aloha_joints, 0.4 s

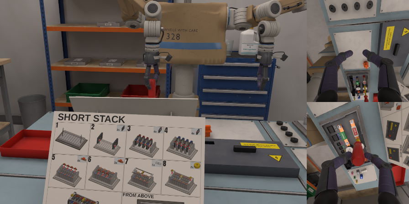R joints 124 4 -133 100 -46 27 -158, 391 -130 220, 0 0 -100, 95 -32 0, 30, tips 0 -23 146, 0 23 146. L joints 119 49 -119 117 -75 13 -25, 347 332 226, 0 0 -100, 100 0 0, 24, tips 0 20 146, 0 -20 146. Torso joints 627. Base. Camera 1551 25 537, -94 -12 -32, -13 99 1
[2.075, 0.847, -2.084, 2.044, -1.311, 0.229, -0.432, 0.19, 0.000, 0.020, 0.146, 0.000, -0.020, 0.146, 2.158, 0.069, -2.318, 1.737, -0.801, 0.466, -2.753, 0.24, 0.000, -0.023, 0.146, 0.000, 0.023, 0.146, 0.627, 0.000, 0.000, 0.000]

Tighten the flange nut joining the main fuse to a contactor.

[2.075, 0.847, -2.084, 2.044, -1.311, 0.230, -0.432, 0.19, 0.000, 0.020, 0.146, 0.000, -0.021, 0.146, 2.090, 0.117, -2.206, 1.718, -0.941, 0.423, -2.104, 0.07, 0.000, 0.003, 0.134, 0.000, -0.014, 0.128, 0.627, 0.000, 0.000, 0.000]
